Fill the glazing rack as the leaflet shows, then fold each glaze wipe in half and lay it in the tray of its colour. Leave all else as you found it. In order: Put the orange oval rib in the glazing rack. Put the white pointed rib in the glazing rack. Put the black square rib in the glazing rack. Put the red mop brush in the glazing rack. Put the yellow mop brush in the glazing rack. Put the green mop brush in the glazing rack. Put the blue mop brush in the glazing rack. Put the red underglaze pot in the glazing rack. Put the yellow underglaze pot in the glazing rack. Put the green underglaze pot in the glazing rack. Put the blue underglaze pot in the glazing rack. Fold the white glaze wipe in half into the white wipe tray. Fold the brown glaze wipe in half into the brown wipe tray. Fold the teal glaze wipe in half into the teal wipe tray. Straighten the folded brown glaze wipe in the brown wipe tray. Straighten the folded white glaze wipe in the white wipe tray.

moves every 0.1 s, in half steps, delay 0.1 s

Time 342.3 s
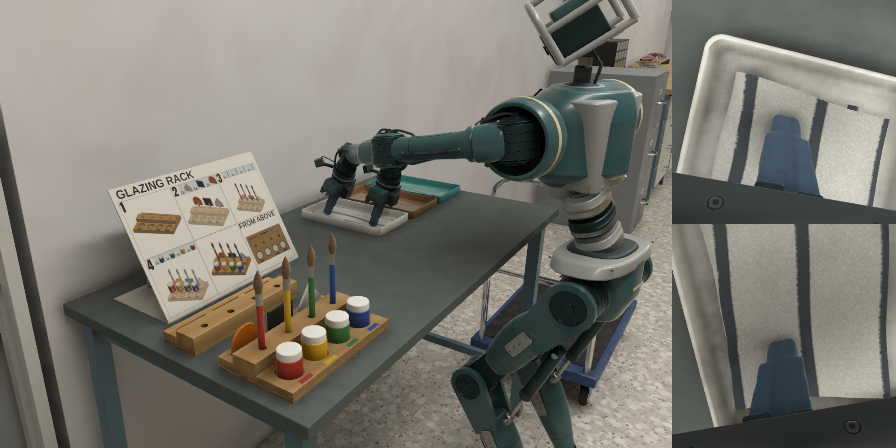C521 R527653655474595517559502581000e613591668 L493652682466591524559501581000e532584599

hold
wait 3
L500506498
R500504500 L497504496
R500504498 L495504493
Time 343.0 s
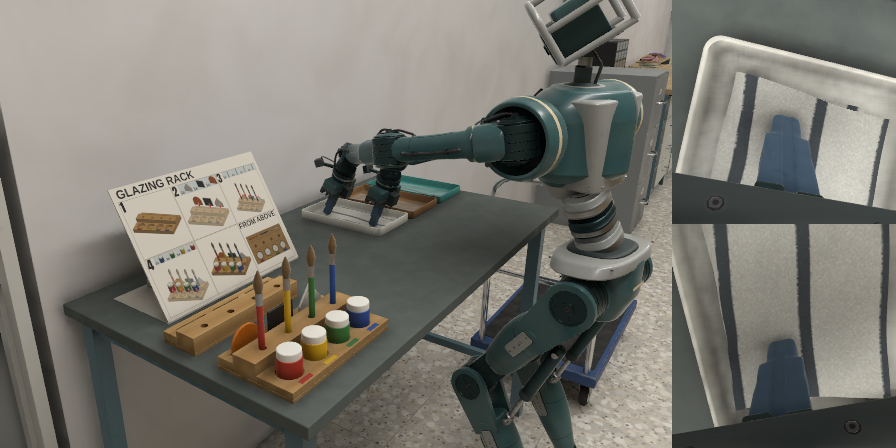C521 R527653655474595517559502581000e612591668 L493652682466591524559500581000e533584599

R497504496 L494504491
L492504491
R497504496 L492504491
L495504493
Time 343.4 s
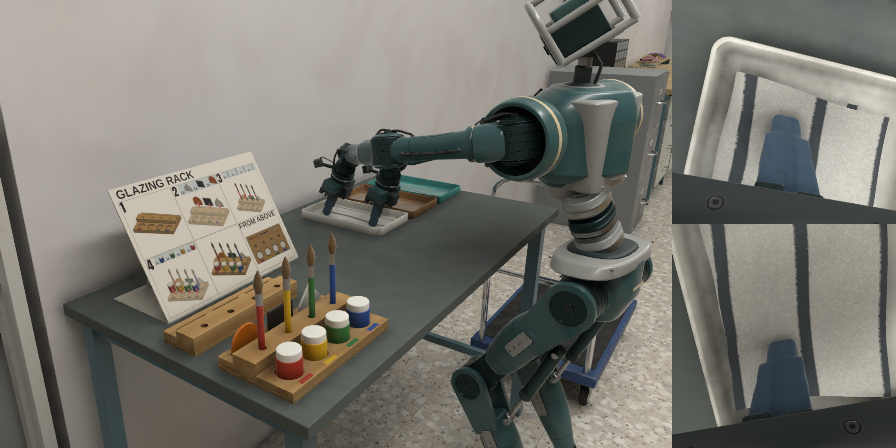C521 R526653655474595517559502581000e612591667 L492652681466591525559500581000e531584597

hold
hold
hold
R500504498 L497504496
R497502496 L495504495
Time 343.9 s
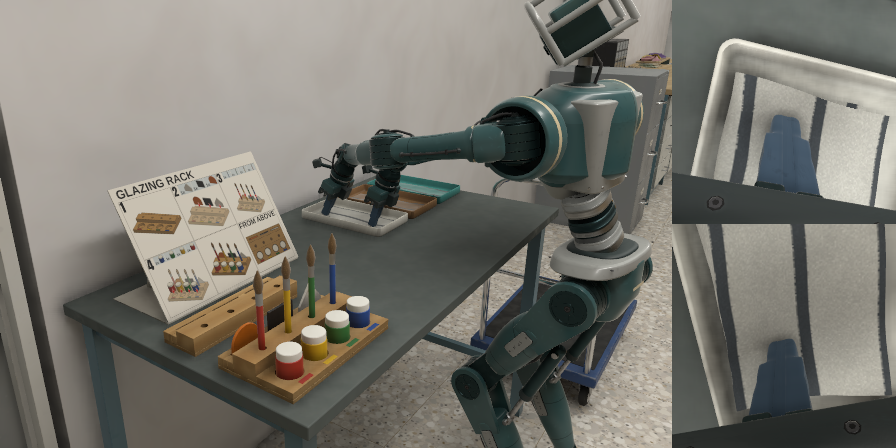C521 R526653654474595517559502581000e612591667 L492652680466591525559500581000e531584597

R497504496 L495504493
R497504496 L495504493
R497502496 L495504493
hold
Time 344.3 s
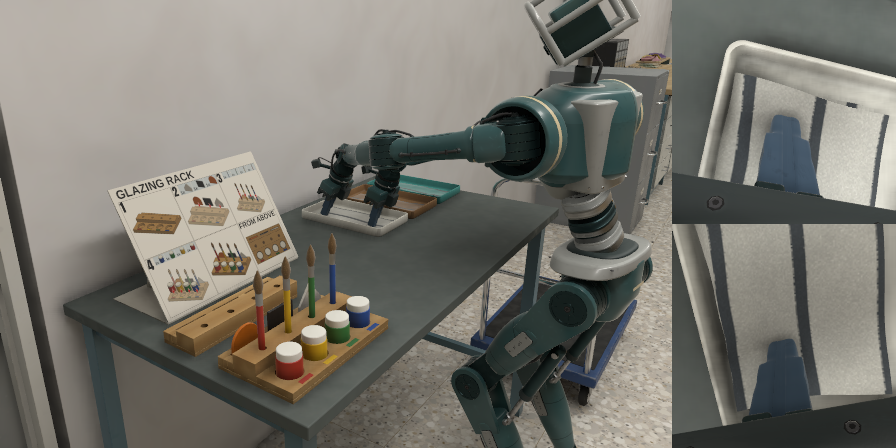C521 R526653654474595517559502581000e612591666 L491652679466591525559500581000e530584596

hold
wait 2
R500492500 L500498498
R504480497502502500514 L498494498
R516468497500502498508 L498484500
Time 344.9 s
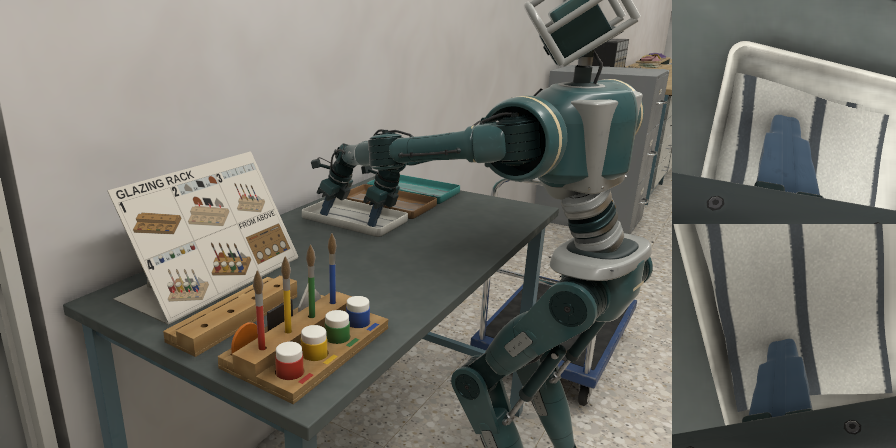C521 R526652653474595517559502581000e612590666 L491652679466591524559500581000e530583595

R530460495496500499510 L500476500
R542460497493500497500 L502472502
R548464496493500495510 L505474503
R553468501493500493500 L512478508
